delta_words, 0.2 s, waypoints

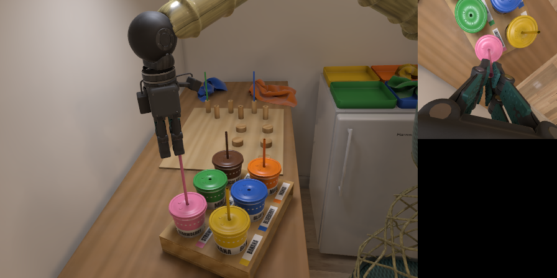R -109 339 572, 0 100 0, 26 0 -97, 5. Camera 1438, -4 49 87, 100 8 0

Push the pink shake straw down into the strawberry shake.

R right 1 down 5 away 1 close 5
